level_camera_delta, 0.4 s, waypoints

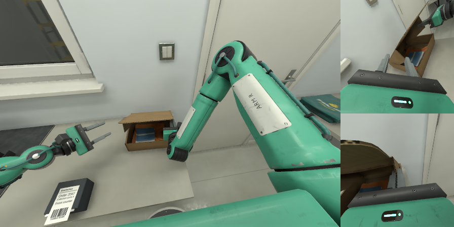R 13 477 439, -9 18 98, 100 3 9, 3. L -296 406 328, 61 24 76, 47 66 -58, 44. Base. Camera 646, 0 68 73, 100 0 0

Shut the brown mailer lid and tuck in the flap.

R500500500500501502502 L506491499506512515497 B500500500
